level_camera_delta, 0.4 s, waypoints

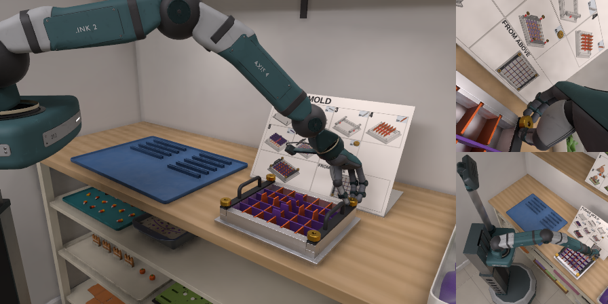R 303 395 796, 18 95 -27, 83 0 55, 19, tips 15 29 124, 24 63 125, 7 64 125. Base. Camera 1309, 0 33 95, 100 0 0

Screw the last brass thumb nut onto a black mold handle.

R500499499508511505485t503526490i498486495m499487494 B500500500
